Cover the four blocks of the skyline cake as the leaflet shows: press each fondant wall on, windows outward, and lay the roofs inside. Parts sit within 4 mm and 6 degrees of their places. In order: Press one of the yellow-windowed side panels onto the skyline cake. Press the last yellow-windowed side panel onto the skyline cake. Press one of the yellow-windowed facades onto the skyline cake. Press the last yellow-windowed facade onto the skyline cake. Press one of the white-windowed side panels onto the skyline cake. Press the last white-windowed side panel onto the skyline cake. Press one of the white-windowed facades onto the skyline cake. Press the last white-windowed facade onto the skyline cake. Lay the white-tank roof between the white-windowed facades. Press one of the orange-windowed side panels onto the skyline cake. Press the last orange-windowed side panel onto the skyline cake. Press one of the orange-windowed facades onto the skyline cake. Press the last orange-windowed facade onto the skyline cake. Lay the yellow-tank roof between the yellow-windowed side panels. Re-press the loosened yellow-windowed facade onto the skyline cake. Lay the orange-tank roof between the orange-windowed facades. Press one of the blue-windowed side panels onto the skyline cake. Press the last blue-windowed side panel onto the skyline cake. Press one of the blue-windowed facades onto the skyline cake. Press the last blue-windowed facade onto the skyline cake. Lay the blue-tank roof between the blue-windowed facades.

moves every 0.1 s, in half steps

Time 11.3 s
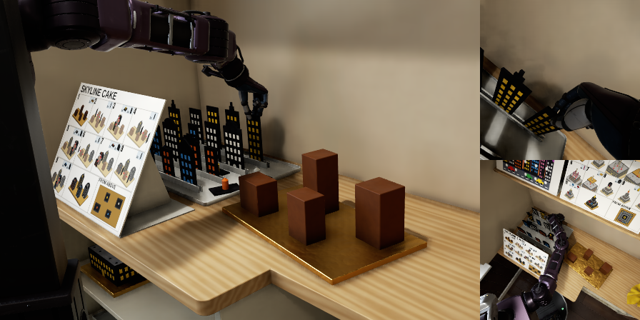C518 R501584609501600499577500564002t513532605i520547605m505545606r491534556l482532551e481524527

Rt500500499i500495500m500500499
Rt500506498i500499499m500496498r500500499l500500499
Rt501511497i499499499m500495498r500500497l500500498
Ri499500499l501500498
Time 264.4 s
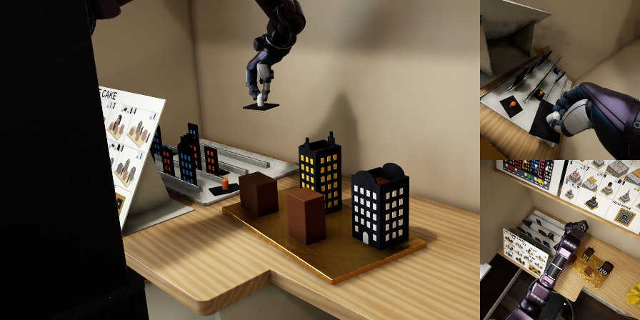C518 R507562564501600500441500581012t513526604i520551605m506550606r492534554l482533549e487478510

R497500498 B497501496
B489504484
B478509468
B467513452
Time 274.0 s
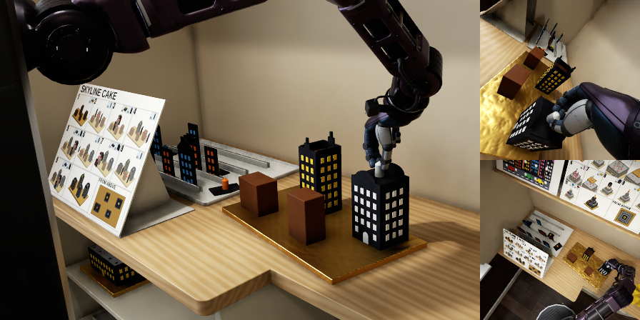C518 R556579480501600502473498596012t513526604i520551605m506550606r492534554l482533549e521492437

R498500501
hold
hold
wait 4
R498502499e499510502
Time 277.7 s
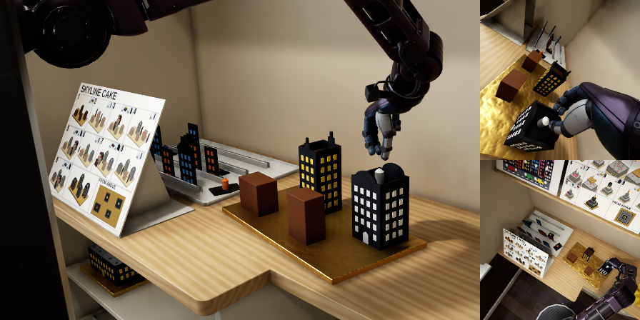C518 R556574480501600502473498596017t512524605i520554605m506554606r492534555l482533550e521487437

R500462500501504498500
R498460499501512498500i500502500m500502499
R494474500500520500500
R484486504500526500500
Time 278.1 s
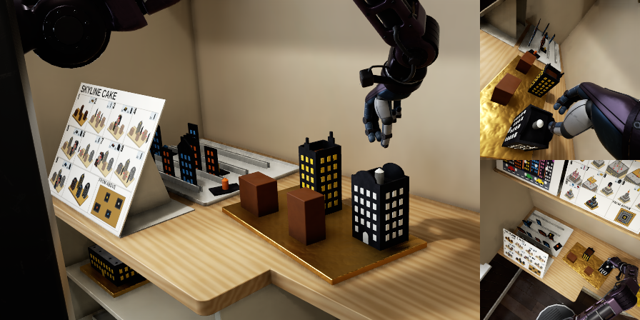C518 R556567480502600502481498598021t512522605i520556605m506556605r492534555l482533550e519481436

R475492508500530500500
R455494515500534500500
R439496519500538500500
R428496522500540500500
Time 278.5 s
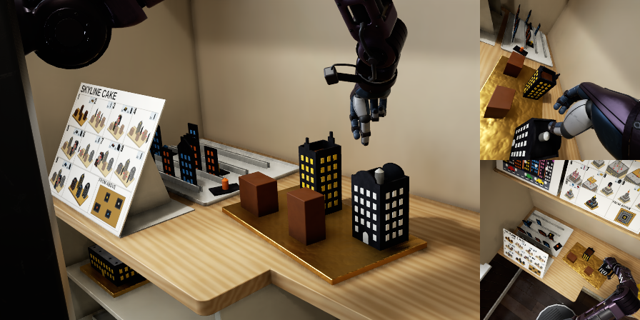C518 R547567483503600502505498600022t512522605i520556605m506557605r492534555l482533550e517473432

R430498523499540502500
R436500522498536501500
R445502521498532501500
R451502520498530499500
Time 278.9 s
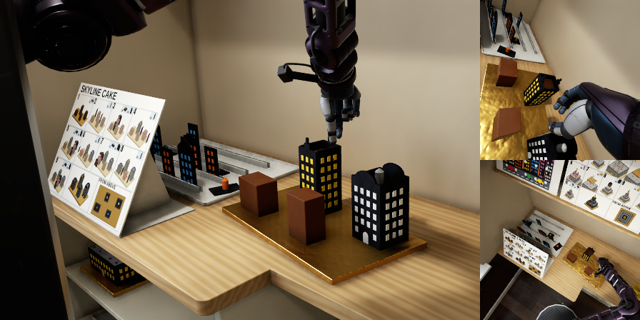C518 R536567488502600500529499596022t512522605i520557605m506557605r492534555l482533550e519475421

R455500523500532500500
R459498529500532500500
R462498535500534500500
R465500540498534499500
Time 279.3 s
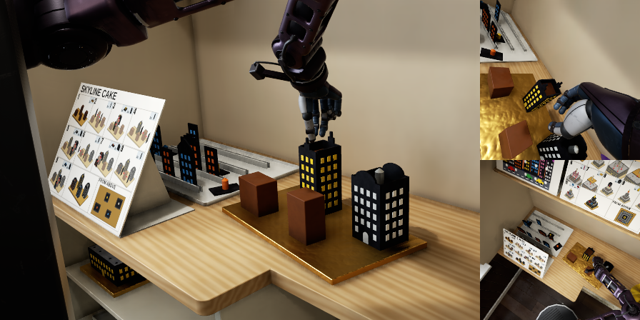C518 R529567493502600500546499589022t512522605i520557605m506557605r492534555l482533550e523486416

R468500543500534500500
R473498549500534500500
R478498552500534500500
R480498559500536500500
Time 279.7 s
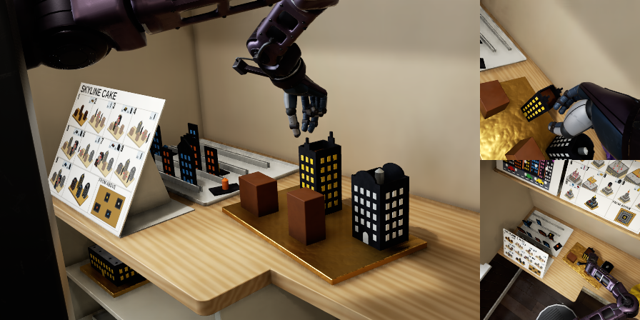C518 R523566503501600499567500574022t512522605i520557605m506557605r492534555l482533550e524492425

R483498564500538500500
R485498566500538500500
R485500564500536500500
R485500556500532500500
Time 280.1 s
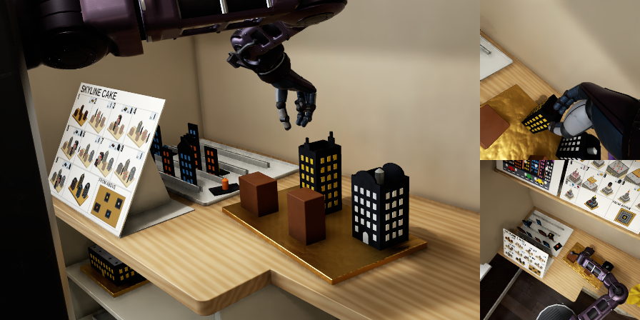C518 R521566516500600499584501555022t512522605i520557605m506557605r492534555l482533550e522501439

R488500546500526500500
R493498527501516498500
hold
hold
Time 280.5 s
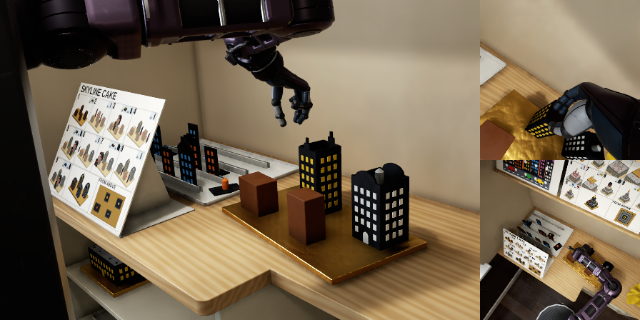C518 R520566521500600499589500546022t512522605i520557605m506557605r492534555l482533550e520506446

R499498498500500500500
hold
hold
B503500502
B513500509
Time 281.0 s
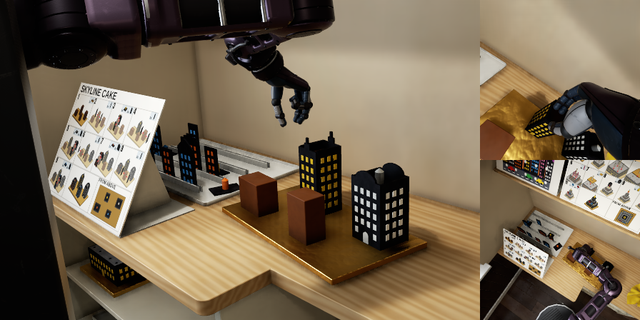C518 R520566521500600499588500547022t512522605i520557605m506557605r492534555l482533550e520506447

B528499518
B541499527
B551499533
B559499538
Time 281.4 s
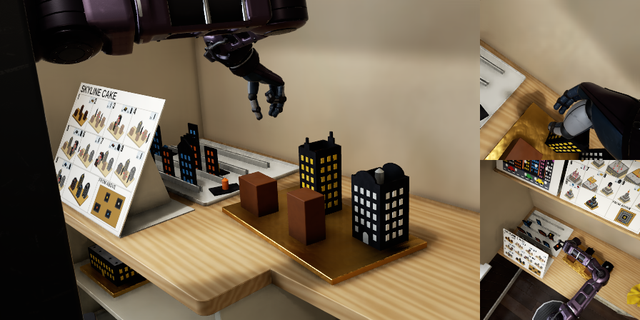C518 R505566544500600499585501553022t512522605i520557605m506557605r492534555l482533550e510507470

B560499539
B558500538
B550500533
B541500527
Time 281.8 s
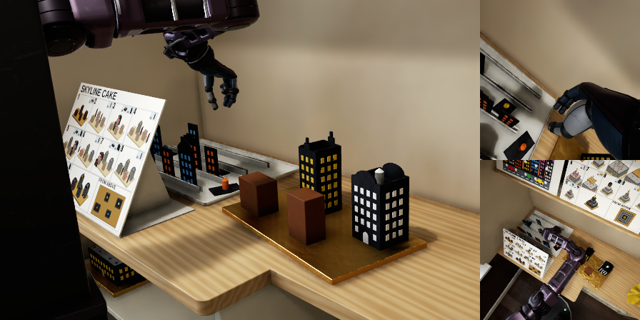C518 R479567576501600498579500562022t512522605i520557605m506557605r492534555l482533550e494506502

B528499519
B513499509
hold
hold
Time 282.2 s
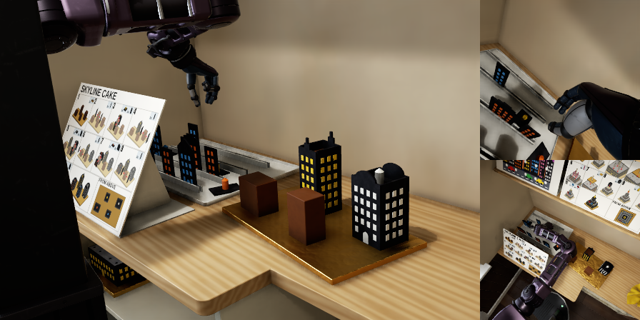C518 R471566586501600499576500565022t512522605i520557605m506557605r492534555l482533550e488506512

hold
hold
hold
hold
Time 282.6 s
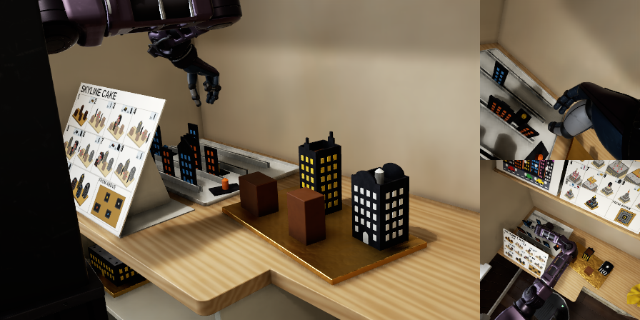C518 R471566585500600499576500565022t512522605i520557605m506557605r492534555l482533550e488506512

hold
hold
hold
hold
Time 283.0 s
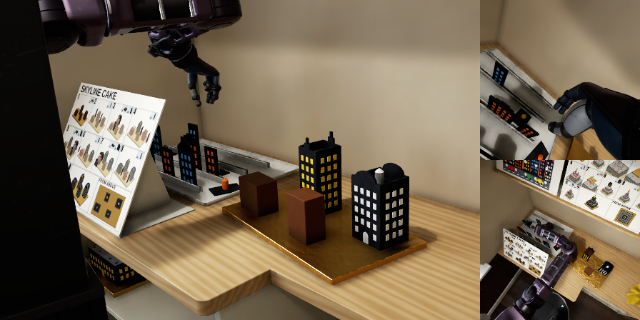C518 R471566585500600499576500565022t512522605i520557605m506557605r492534555l482533550e488506512

R499522497
R502546496
R505574496
R505588496
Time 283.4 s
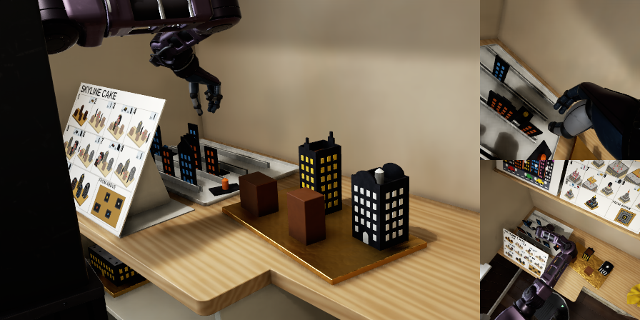C518 R472574585501600499576500564022t512522605i520557605m506557605r492534555l482533550e487508513

R503592495500502500500
R501584498
R498570499
R496558500
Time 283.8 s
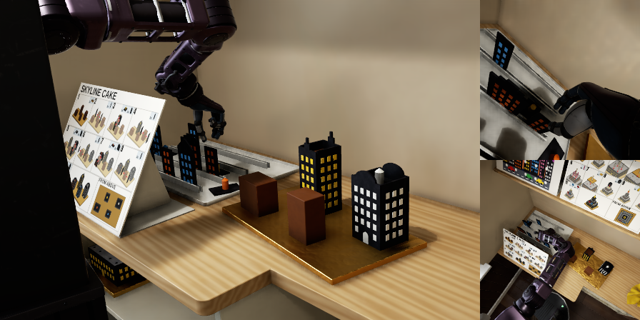C518 R473591584500600498577501564022t512522605i520557605m506557605r492534555l482533550e484514516

R496544498
R496530498
R498518499
R498506499
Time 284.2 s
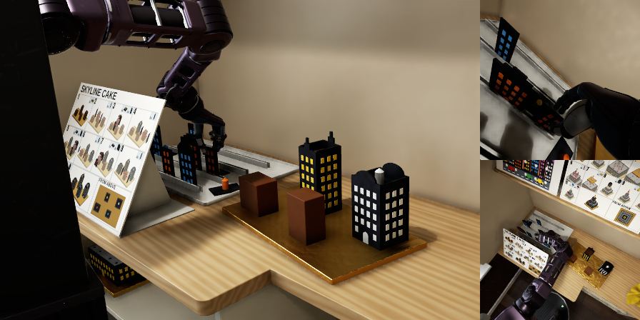C518 R472597584500600498577501564022t512522605i520557605m506557605r492534555l482533550e482518518

hold
hold
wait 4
Rt500506500i500496500m500496500
hold
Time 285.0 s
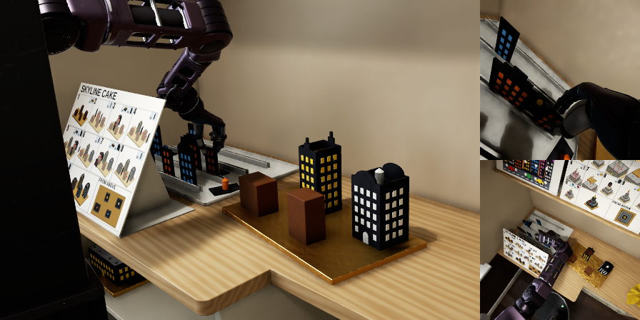C518 R472598584500600499577501564021t512522605i520556605m506556605r492534555l482533550e482518518

Rt500506500i500496500m500496500
Rt500505500i500496500m500495500
Rt500505500i500496500
Rt500505500i500495500m500495500
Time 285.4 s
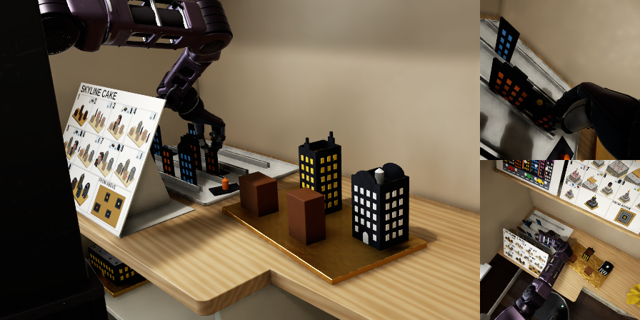C518 R472598584500600499577501564007t513530605i520550605m506550605r492534555l482533550e482518518

Rt500505500i500495500m500495500
Rt500505500i500495500m500495500
Rt500501500i500495500m499500500
Rt501506498i499499499m499498499
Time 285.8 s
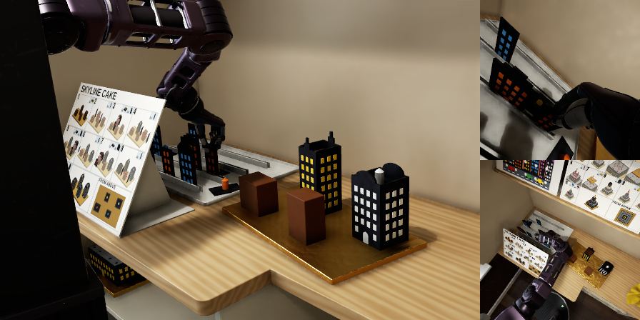C518 R472598584500600499577501564001t512532606i520546606m506547606r492534555l482533550e482518518

Rt501509496i499498498m499497498r500500498l501500498
Rt501509497
Ri499496499m500496499r500500497
R498494499i499495499l500500498
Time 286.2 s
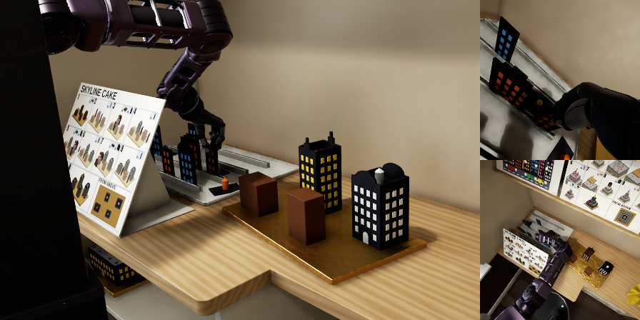C518 R472598584500600499577501564000t513534605i520547605m505547605r492534553l482533548e482518518

R497474496503500499500
R497454496503498499500t500508498m500496498r500500498l500501498
R499440497503494499500
R499440497501490498500
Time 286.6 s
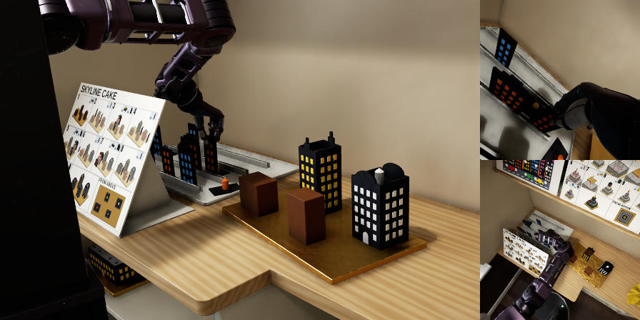C518 R472592584501600500576499565000t512533605i520546606m505546606r492534551l482533546e484514516

R499444497501482498500
R496448498504472497500t501509497r500501499
R496444498505464496500
R497442496506460497500
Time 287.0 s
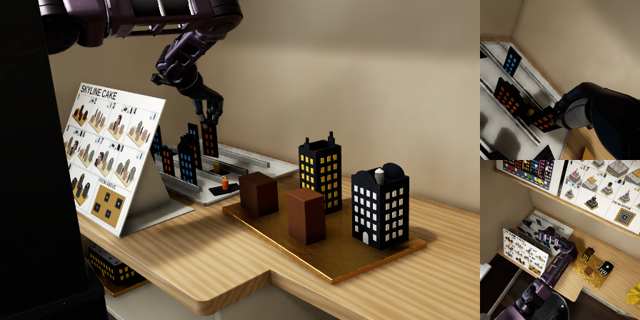C518 R472582584502600502567497575000t512534605i520546606m505546606r492534550l482534545e488508511

R499440497506458497500
R500440496506460497500
R499444497506462497500
R498452495505466498500
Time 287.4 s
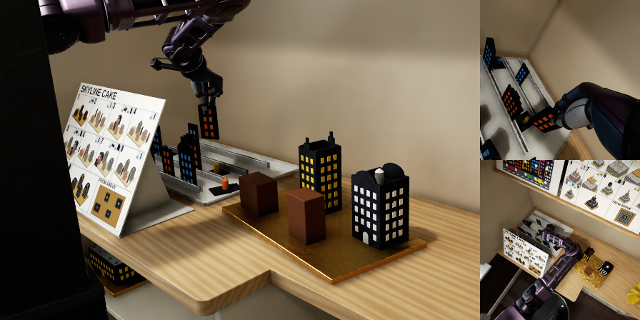C518 R473569583504600507541491591000t512534605i520546606m505546606r492534550l482534545e492500504

R498462490505468498500e514474464
R500468482505470498500e515478463
R501476471504472500500e514474460
R501484462504472500500
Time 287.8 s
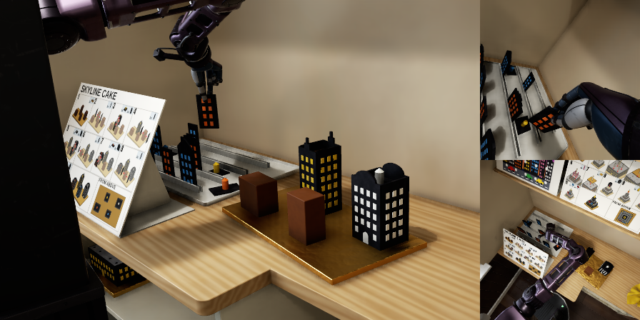C518 R473563580503599512522488597000t512534605i520546606m505546606r492534550l482534545e495495497

R502494447504470500500
R503496434505468498500
R504498423507464499500
R506498415506460501500
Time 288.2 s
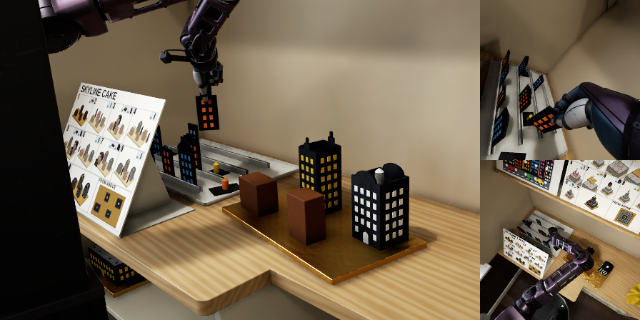C518 R474562569501599516501484599000t512534605i520546606m505546606r492534550l482534545e497488486

R510500415505456503500
R516502421505456503500
R522504428506458501500
R526504432508458502500e490466475
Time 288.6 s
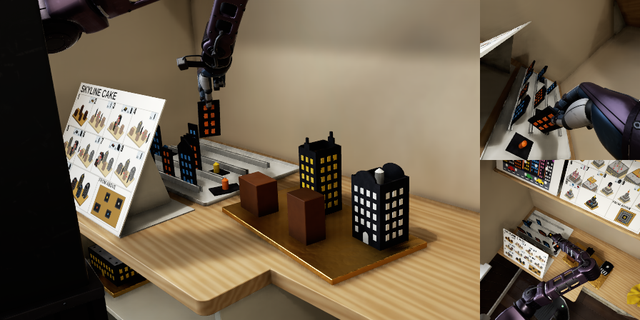C518 R477562553495598520473479594000t512534605i520546606m505546606r492534550l482534545e498482474

R527500440505460503500e487462495
R527496448507464504500e486462511
R521498455504468502500e487472516
R518500462504474502500e493484514
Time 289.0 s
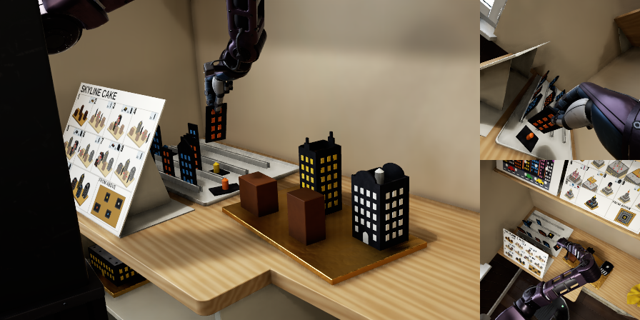C518 R483562542488597522451475584000t512534605i520546606m505546606r492534550l482534545e495476473

R508500475502484501500
hold
hold
R497500501
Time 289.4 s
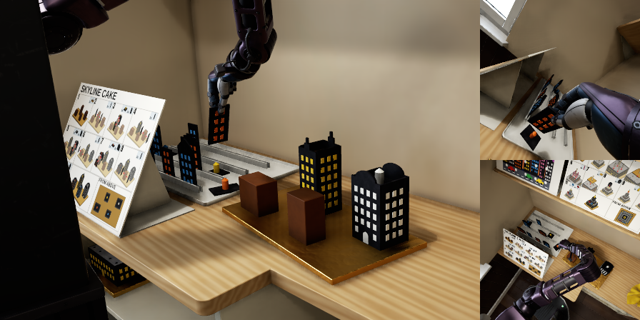C518 R484562539486596522446474580000t512534605i520546606m505546606r492534550l482534545e495475473

hold
B496499499
B485497494
B471494489
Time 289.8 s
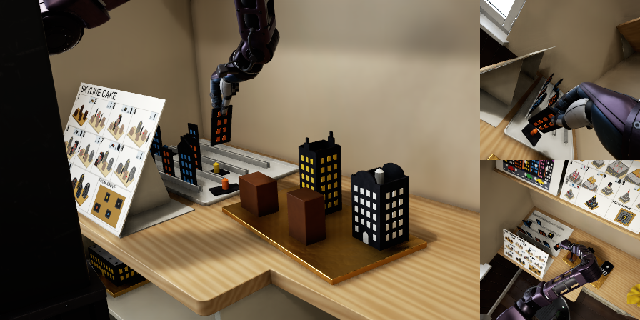C518 R487562536487597522446474580000t512534605i520546606m505546606r492534550l482534545e497475471

B458492484
B452490482
B454491482
B462492485
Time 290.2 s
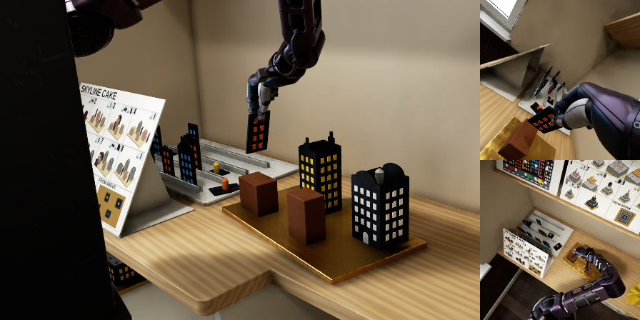C518 R507562514487596523451473583000t512534605i520546606m505546606r492534550l482534545e511475452

B474495490
hold
hold
hold
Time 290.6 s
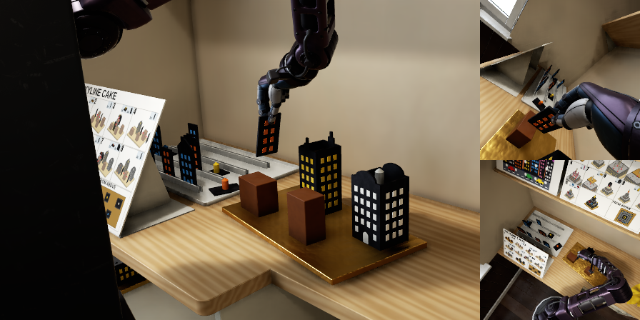C518 R510562511488596523452474584000t512534605i520546606m505546606r492534550l482534545e516475445

hold
hold
hold
hold
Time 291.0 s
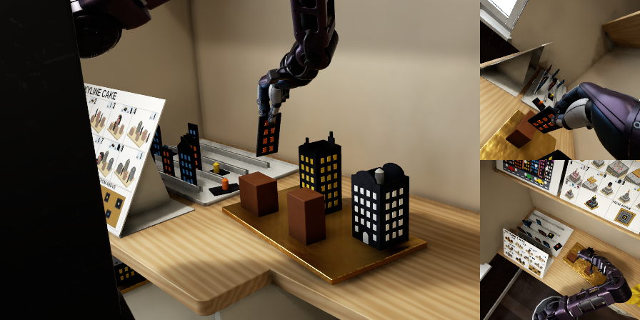C518 R510562511488596523452474584000t512534605i520546606m505546606r492534550l482534545e516475445

hold
hold
hold
hold
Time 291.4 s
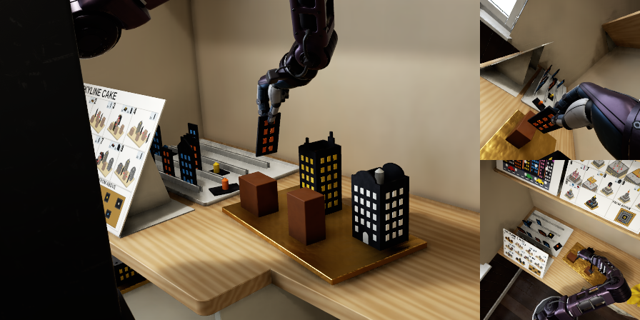C518 R510562511488596523452474584000t512534605i520546606m505546606r492534550l482534545e516475445

hold
hold
R496522498
R497546497501502498500
R499570497
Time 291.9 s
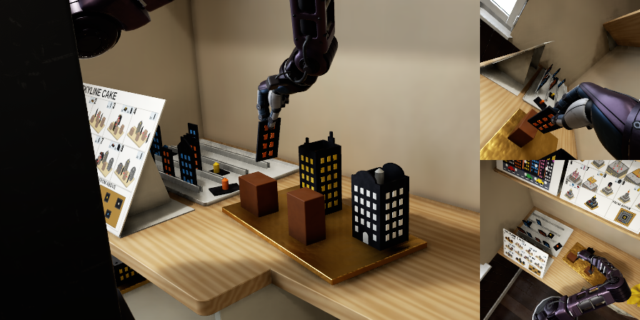C518 R510565510488596523452474584000t512534605i520546606m505546606r492534550l482534545e517478445

R499582497500502496500
R498586499499500497500
R497580501
R497568501
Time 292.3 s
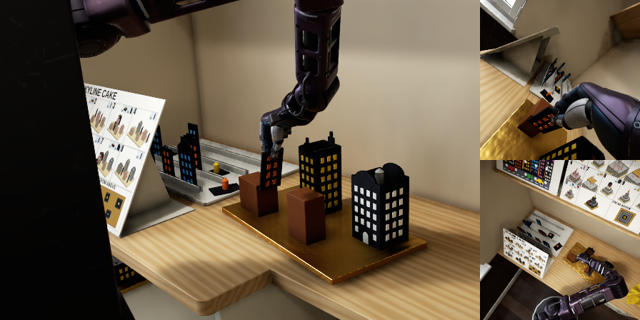C518 R510582510489597523452474584000t512534605i520546606m505546606r492534550l482534545e520491448

R497556501
R497544501
R497532501
R498518499
